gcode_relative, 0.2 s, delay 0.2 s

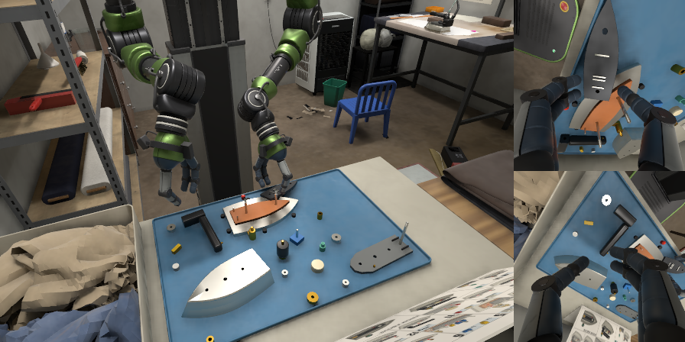R 419 -202 981, 0 0 -100, -75 67 0, 29, tips 0 -23 145, 12 23 147, -12 23 147. L 325 55 850, 20 -6 -98, 91 39 16, 52, tips 0 35 145, 12 -34 147, -12 -34 147. Base. Camera 975 -220 1419, -76 26 -59, 36 93 -4

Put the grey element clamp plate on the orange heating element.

T1 G91 G1 X0.0 Y0.0 Z0.0 A0.0 B0.0 C0.0 S29.7
T2 G91 G1 X0.1 Y-1.8 Z-4.4 A0.5 B-0.1 C0.0 S53.0
